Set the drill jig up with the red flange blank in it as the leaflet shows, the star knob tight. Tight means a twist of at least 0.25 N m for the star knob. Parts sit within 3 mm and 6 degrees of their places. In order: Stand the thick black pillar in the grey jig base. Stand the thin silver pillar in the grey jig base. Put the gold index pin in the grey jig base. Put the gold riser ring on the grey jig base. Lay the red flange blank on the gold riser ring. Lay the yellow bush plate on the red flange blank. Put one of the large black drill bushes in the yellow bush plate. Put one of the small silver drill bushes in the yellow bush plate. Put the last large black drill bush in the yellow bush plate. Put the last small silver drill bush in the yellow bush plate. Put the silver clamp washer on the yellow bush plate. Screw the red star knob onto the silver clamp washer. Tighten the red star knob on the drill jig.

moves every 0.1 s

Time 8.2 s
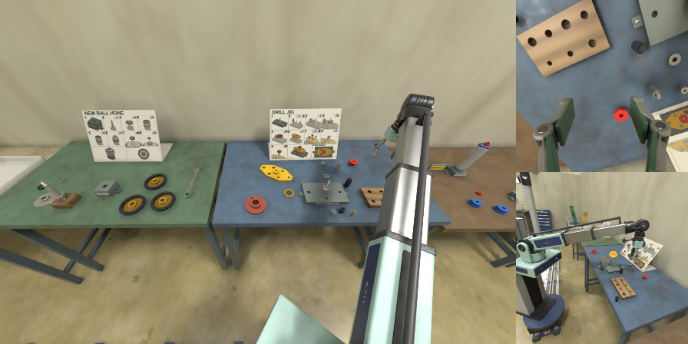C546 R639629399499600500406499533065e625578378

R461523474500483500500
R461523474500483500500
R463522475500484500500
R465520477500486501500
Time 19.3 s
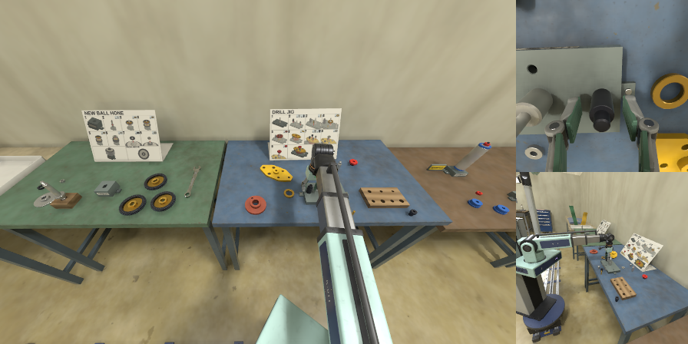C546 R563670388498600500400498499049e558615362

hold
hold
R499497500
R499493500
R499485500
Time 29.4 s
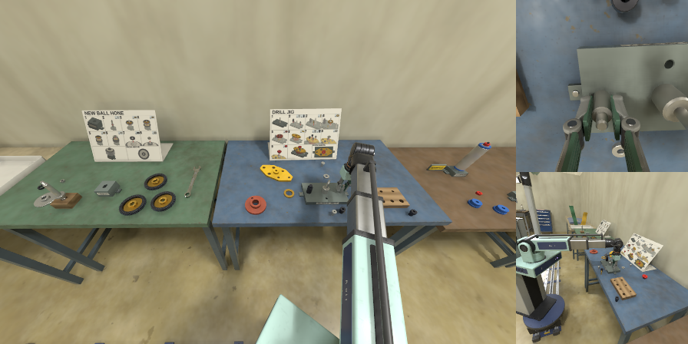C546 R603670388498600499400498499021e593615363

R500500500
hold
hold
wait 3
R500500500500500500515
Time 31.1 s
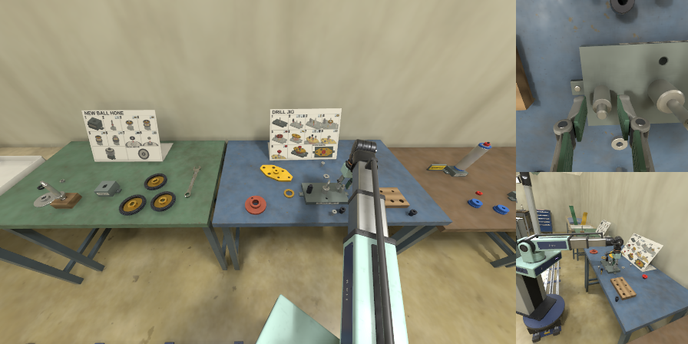C546 R603665388498600500400498499036e592611363

R501466497500498500496
R503468487500494500500
R505473474500491500492
R506486463500488500500
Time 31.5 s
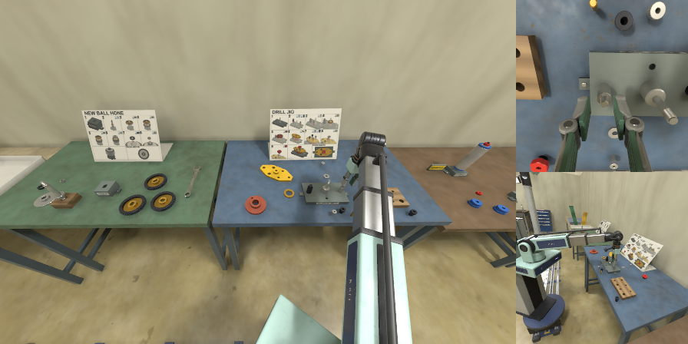C546 R604654382498600500400498492028e593602359

R506497457500487500500
R506505454500486500500
R506508453500486500500
R505513455500486499500
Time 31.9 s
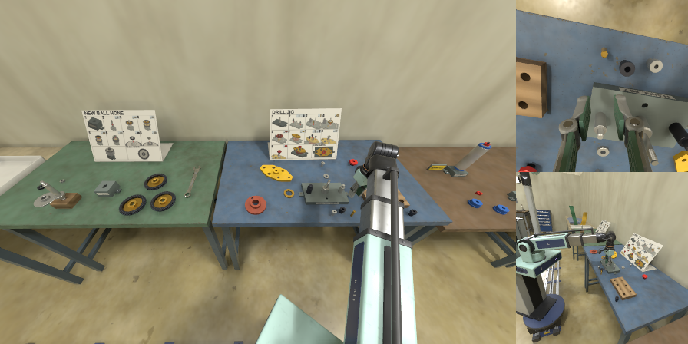C546 R606655367498600500403498475028e594602344

R505520460500487499500
R504528471500491500500
R503533483499495500500
R502532493
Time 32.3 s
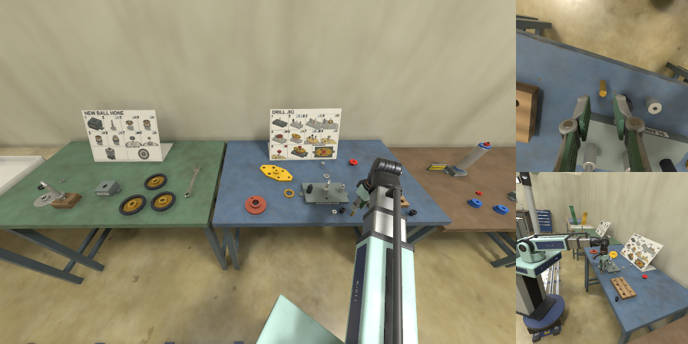C546 R607665357499600499406498465028e595610333

R500528498
R500520500
R499514500
hold
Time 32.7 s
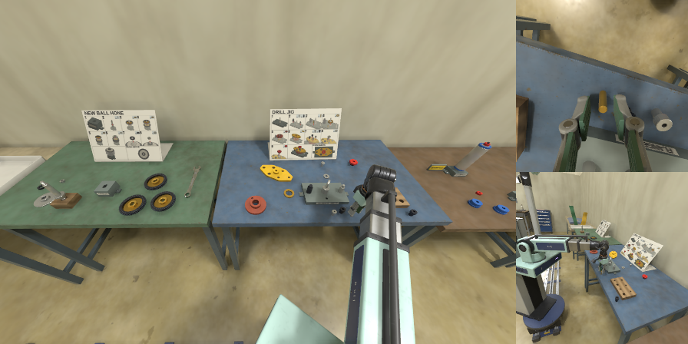C546 R607672357499600499406498465028e594617333

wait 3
R500500500500500500488
hold
R499500500
hold
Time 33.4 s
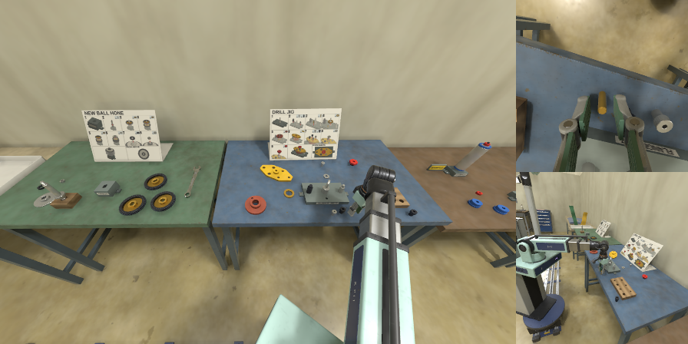C546 R606672357499600499406499465023e594617333

hold
hold
R500500500500500500493
hold
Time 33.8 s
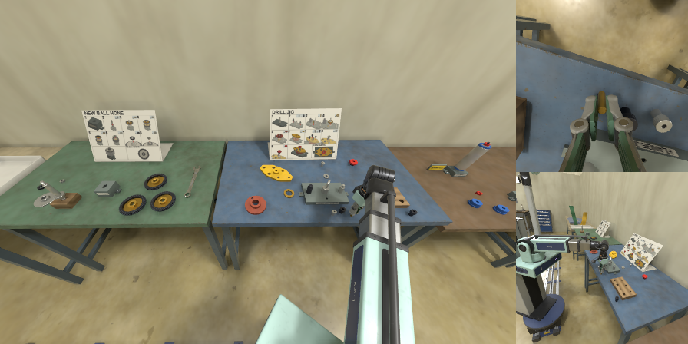C546 R606672357499600499406499465009e594617333

hold
hold
R500500500500500500495
R500500500500500500495
hold
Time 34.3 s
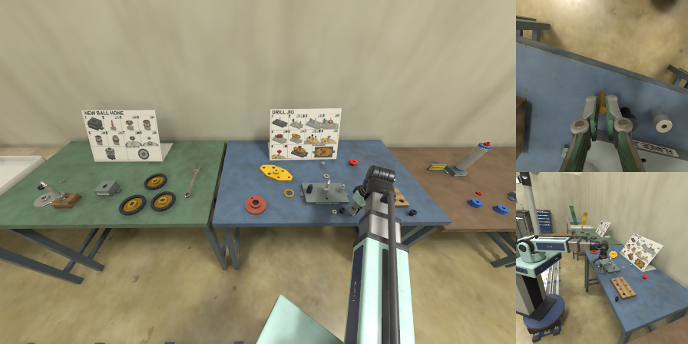C546 R606672357499600499406499465009e594617333

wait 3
R500498500
R500494500
R500488500
R500481501
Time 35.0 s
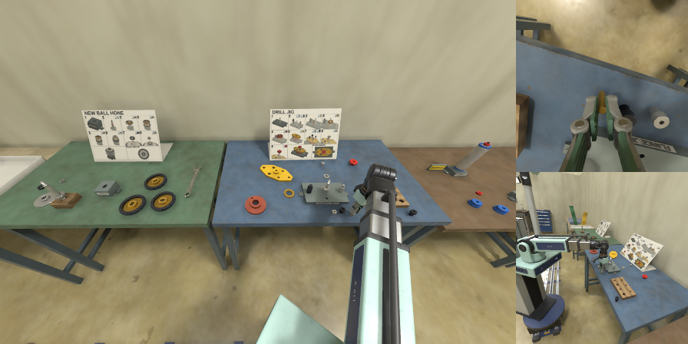C546 R606670357499600499406499465009e594616333

R499473503500503500500
R495468506500506500500
R485473513500509500500
R474482521500511500500
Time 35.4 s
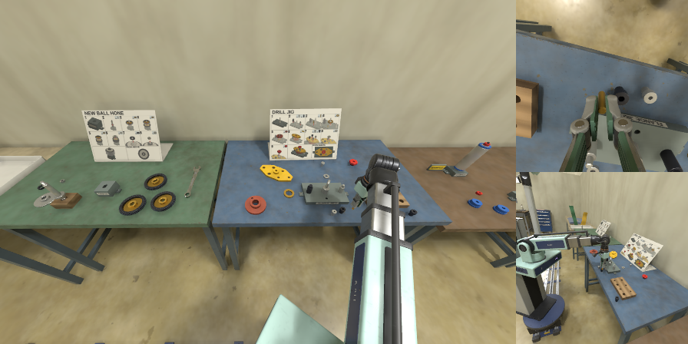C546 R603660360499600499404499472009e593608335

R467492528500513500500
R465498530500513501500
R466501530501513501500
R467502530501513501500
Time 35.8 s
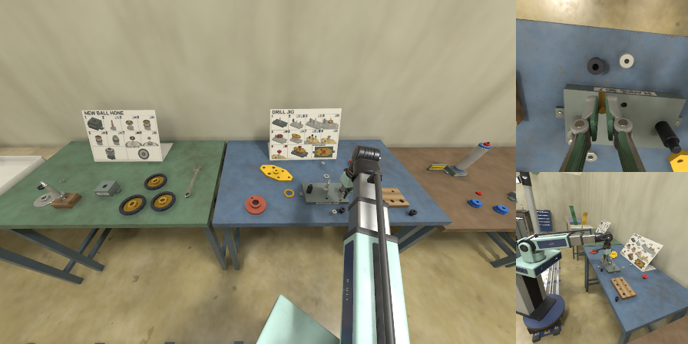C546 R592659370499600499401499488009e583606344

R469504527501512500500
R473507524500510500500
R482513516
R491518509
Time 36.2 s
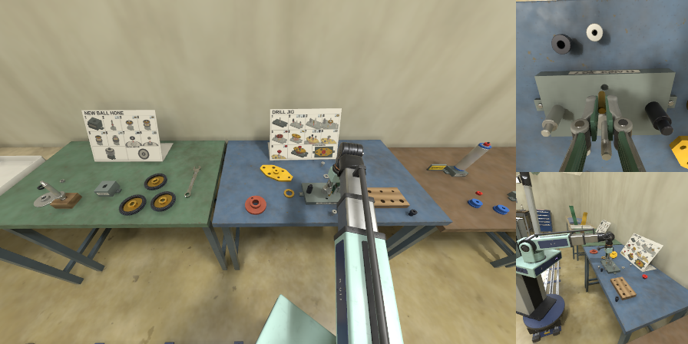C546 R583662377499600500400499498009e575608352

R497518503
R499513501
R500506500
hold
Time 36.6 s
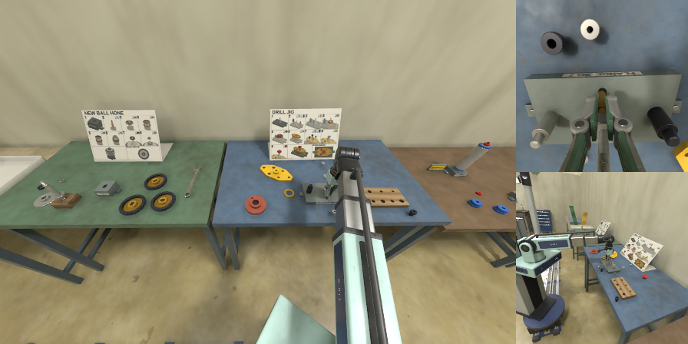C546 R583666378499600500400499499009e575612352

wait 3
R500501500
R499501500
R499502500
R499503500
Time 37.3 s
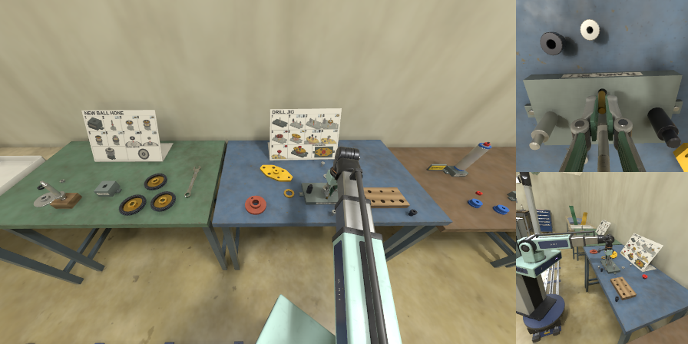C546 R583667378499600500400499498009e575612352

hold
R500503501
R500504501
R500505501
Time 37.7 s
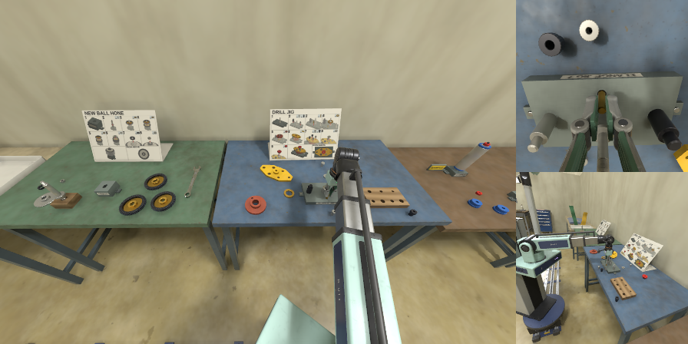C546 R583668378499600499400499498009e575613353

R500500501
hold
hold
hold
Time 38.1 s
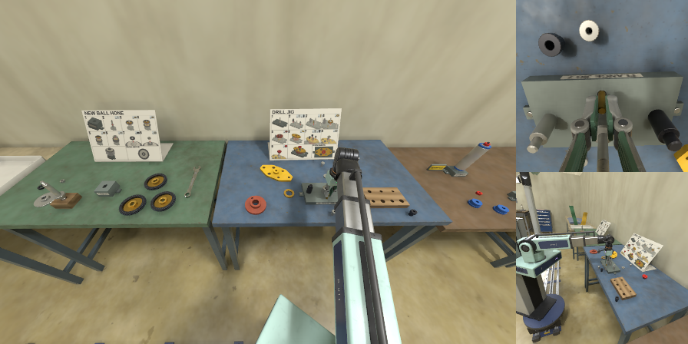C546 R583668378499600499400499498009e575613353

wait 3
R499500500
R499501500
R500502500
R500503500
R500504500
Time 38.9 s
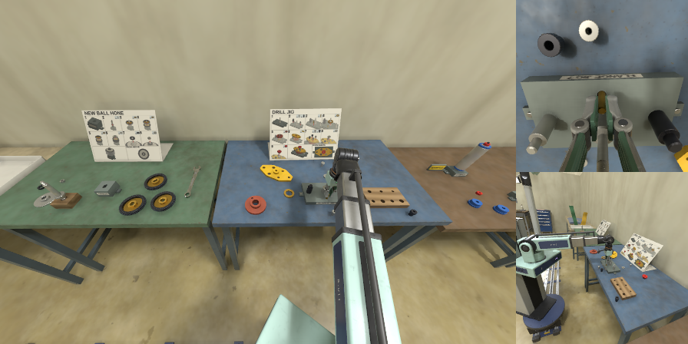C546 R583668378499600500400499498009e574613352

R500504500
R500504500
R499503500
R499503501
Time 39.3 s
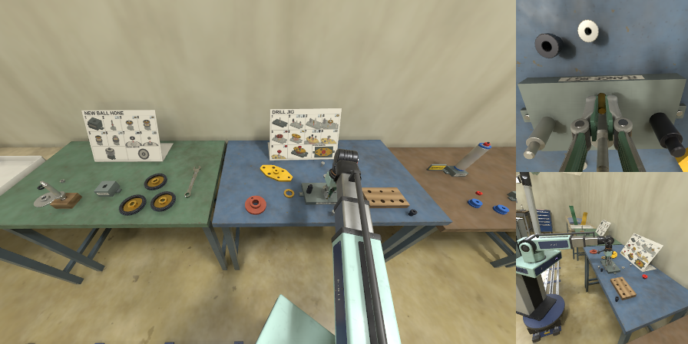C546 R583669378499600500400499498009e575615352

R499503501
R499503501
R499503501
R500503501
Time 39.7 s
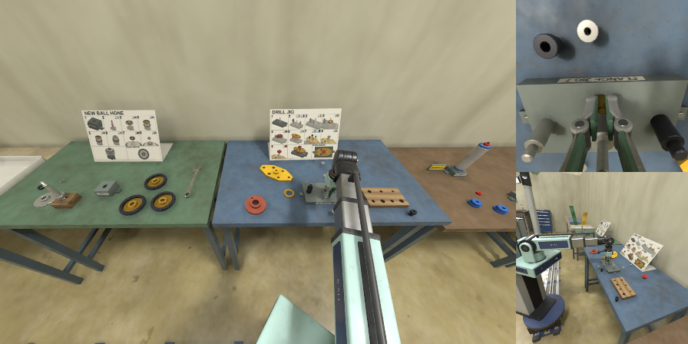C546 R583670378499600499400499499009e574615352

hold
R499502500
R499502500
R499503500
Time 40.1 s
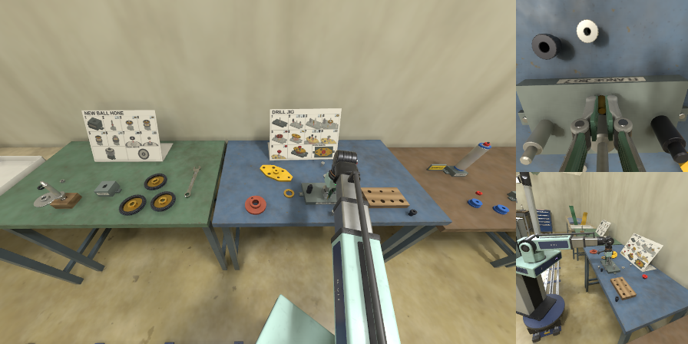C546 R583671378499600500400499498009e574616352

hold
R499503500
R499504500
R500500500
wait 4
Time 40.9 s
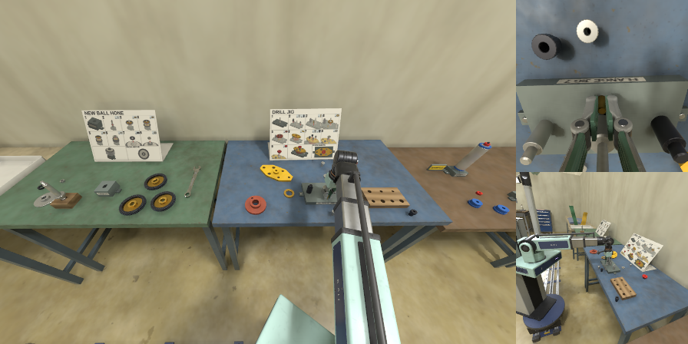C546 R583671378499600500400499498009e574616352

hold
R499500501500500500515
hold
hold
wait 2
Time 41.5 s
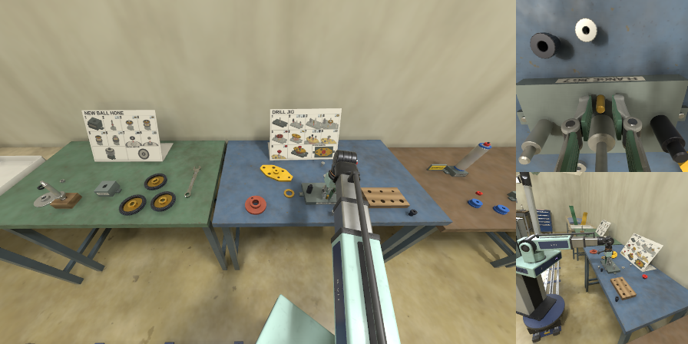C546 R582671378499600500400499498024e574616352

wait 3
R500497499
R500493499
R500486499
R501478500
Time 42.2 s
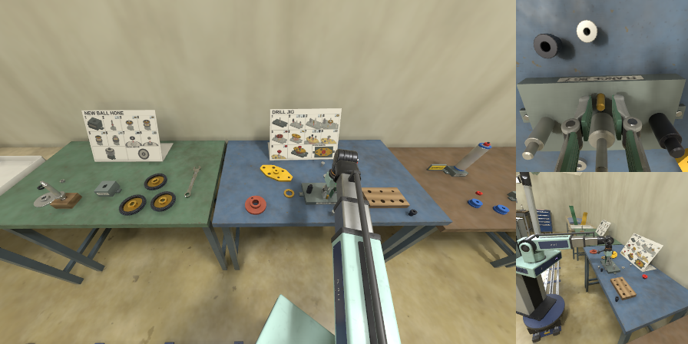C546 R582669377499600500400499498024e574614352

R501468500
R498462500
R487461503
R474465507500500500510
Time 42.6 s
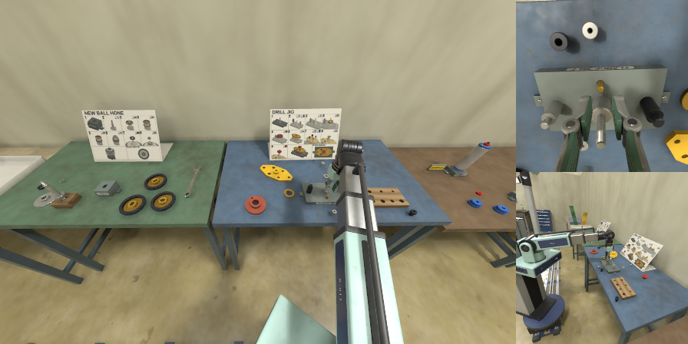C546 R581657378499600500400499498024e573604352

R461477510
R453489511500501500521
R448498512
R447501513500500501512
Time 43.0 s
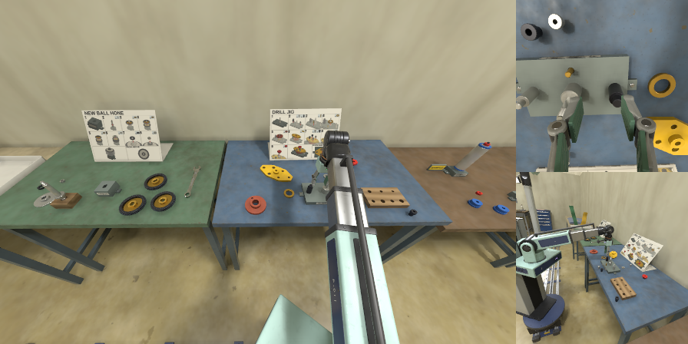C546 R566651382499600500400499499045e561599356

R447502514
R448503514500500501511
R449508513
R453515512
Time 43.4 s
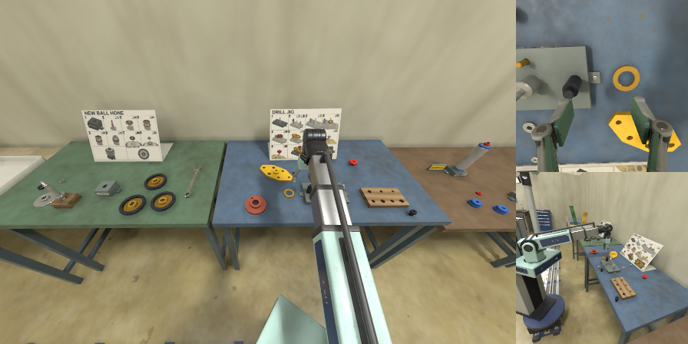C546 R548652386499600500400499499066e545600361

R466529509
R479542505
R490548502
R495546501
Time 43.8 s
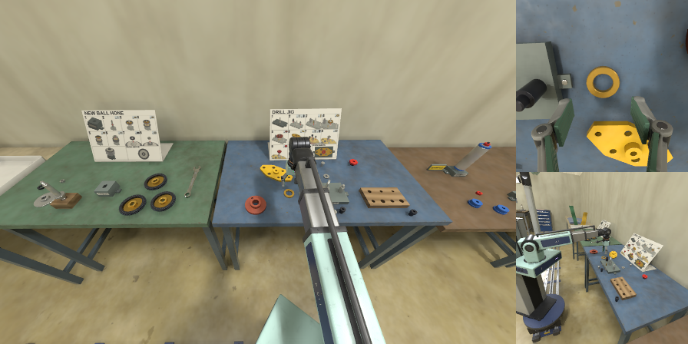C546 R538665389499600500400499499066e537610363

R499539501
R501532501
R501522500
R500513500
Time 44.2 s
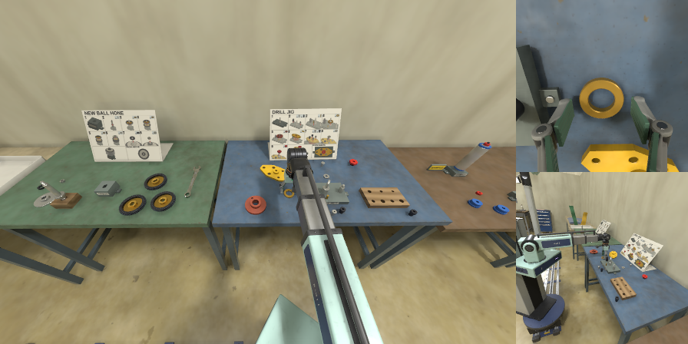C546 R538676389498600500400498499066e537621363

R500506500
R500502500
hold
hold
R501501499500500500493
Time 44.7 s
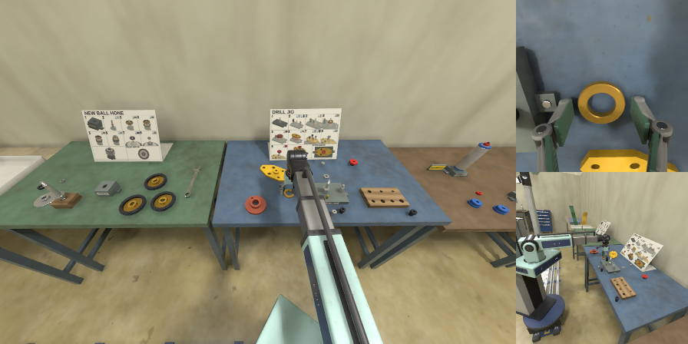C546 R538678389498600500400498499066e537622363

R501503498500500500485
hold
hold
hold
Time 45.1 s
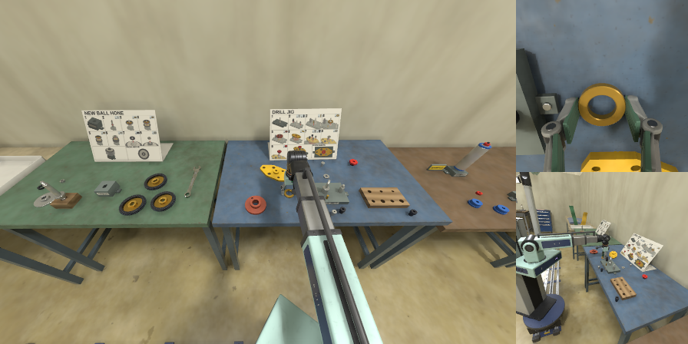C546 R538679389498600500400498499053e537623362

R500501500500500500490
R500501500500500500490
R500501500500500500490
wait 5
R500498500
R500494500
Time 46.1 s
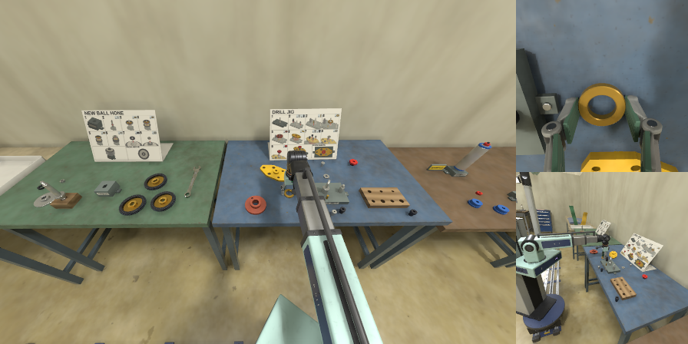C546 R538679389498600500400498499053e537622362

R500487500
R500480499
R500472499
R501466499
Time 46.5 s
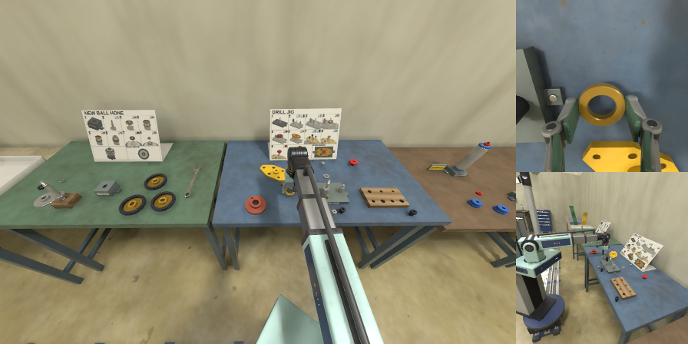C546 R538673388498600500400498499053e537617362

R501459500
R501456500
R504454500
R509454500
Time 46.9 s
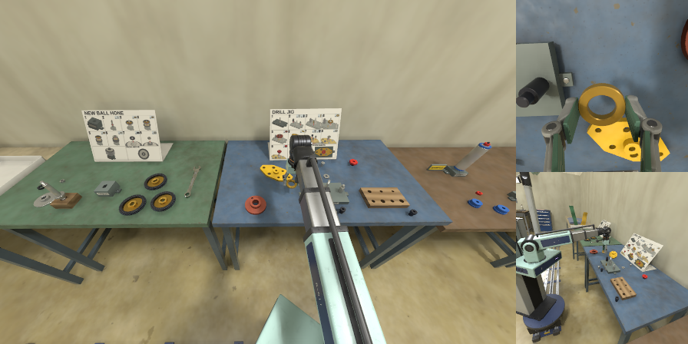C546 R539658388498600500400498499053e538605362

R520459500
R529467500
R537478500
R541487499
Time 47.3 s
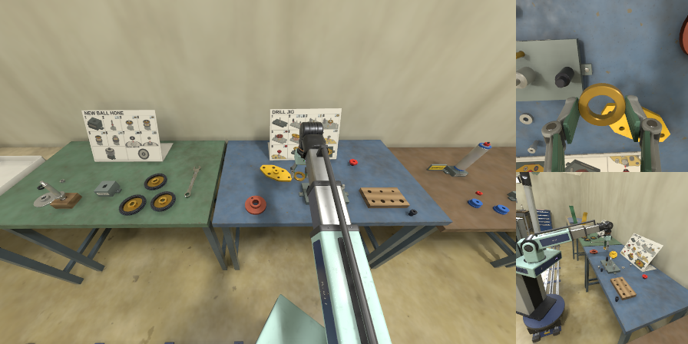C546 R546646388498600500400498499053e546594363

R544494499
R545498499
R546500500
R547500500
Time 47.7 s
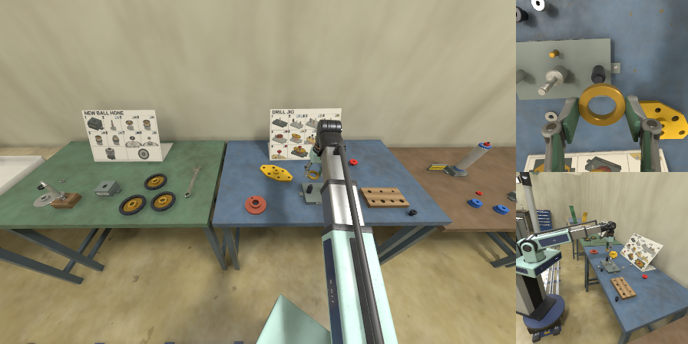C546 R563644388498600500400498499053e559593362

R547501500
R544504499
R536514499
R526525500
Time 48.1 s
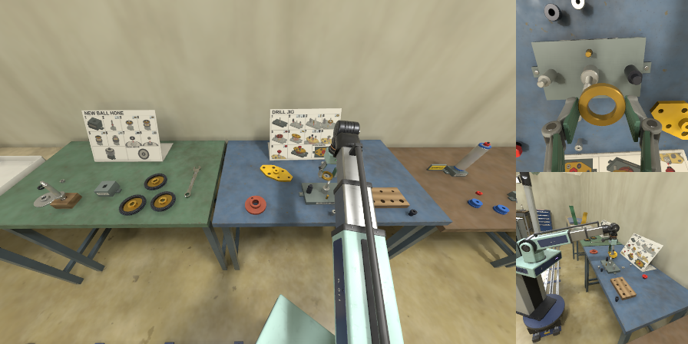C546 R579646388498600500400498499053e572594363

R514534501
R506536501
R501532500
R500526499
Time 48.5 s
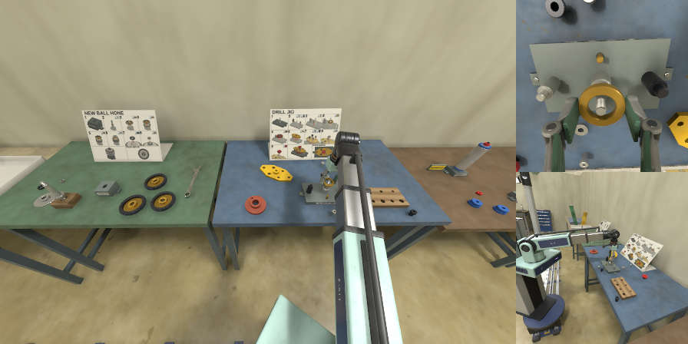C546 R583658388498600500400498499053e575604363

R500518499
R501511499
R500505500
hold
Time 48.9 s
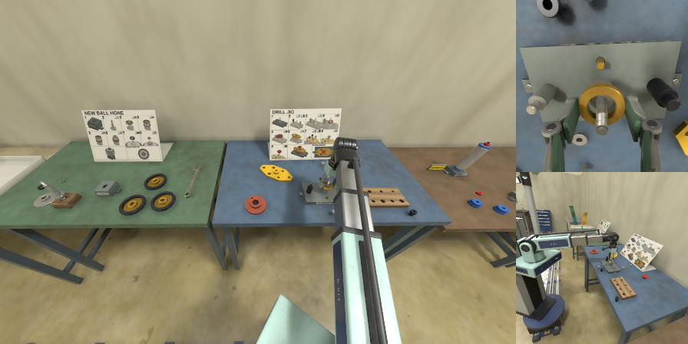C546 R583663388498600500400498499053e575609362

hold
R500500500
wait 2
R501500500
R501502500
R500504499
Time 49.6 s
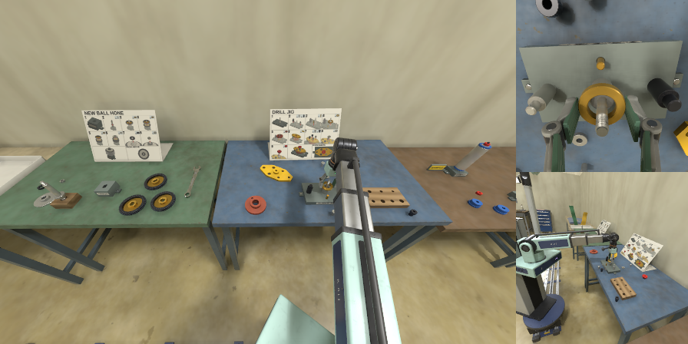C546 R583663388498600500400498499053e575609362

R500506499
R500506499
R500506500
R500506500
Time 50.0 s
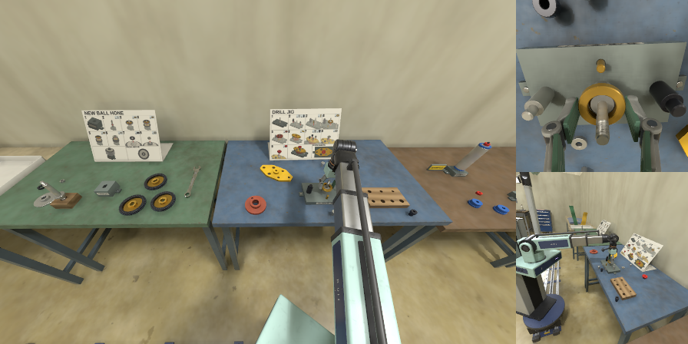C546 R583666388498600500400498499053e575611362

R499506500
R500506500
R500506500
R501506500
